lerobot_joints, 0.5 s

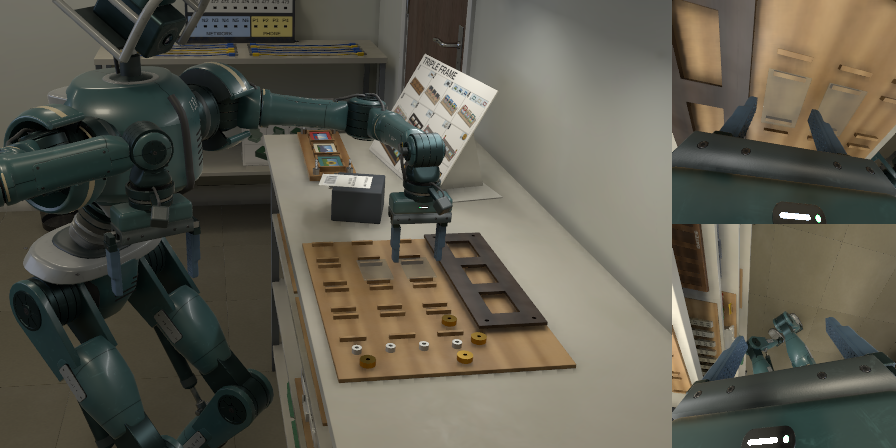R joints 117 72 -100 131 -73 97 -95, 320 -273 939, 0 0 -100, -44 -90 0, 110. L joints 83 39 -80 84 -96 95 -6, 531 212 845, 0 0 -100, -77 -63 0, 72. Torso joints 283. Base. Camera 1120 -1107 1513, -46 80 -39, 86 51 3
{"right_j1.pos": 117.4, "right_j2.pos": 72.3, "right_j3.pos": -99.9, "right_j4.pos": 131.4, "right_j5.pos": -73.1, "right_j6.pos": 96.8, "right_j7.pos": -94.7, "right_grip.pos": 100, "left_j1.pos": 83.1, "left_j2.pos": 38.6, "left_j3.pos": -80.3, "left_j4.pos": 83.6, "left_j5.pos": -95.9, "left_j6.pos": 94.9, "left_j7.pos": -6.5, "left_grip.pos": 66, "t1.pos": 282.6, "forward.pos": 0.0, "left.pos": 0.0, "turn_left.pos": 0.0}

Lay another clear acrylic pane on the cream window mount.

{"right_j1.pos": 117.4, "right_j2.pos": 72.3, "right_j3.pos": -99.9, "right_j4.pos": 131.4, "right_j5.pos": -73.1, "right_j6.pos": 96.8, "right_j7.pos": -94.7, "right_grip.pos": 100, "left_j1.pos": 81.4, "left_j2.pos": 38.0, "left_j3.pos": -81.0, "left_j4.pos": 82.6, "left_j5.pos": -97.1, "left_j6.pos": 93.0, "left_j7.pos": -6.4, "left_grip.pos": 58, "t1.pos": 282.6, "forward.pos": 0.1, "left.pos": -0.1, "turn_left.pos": 0.0}
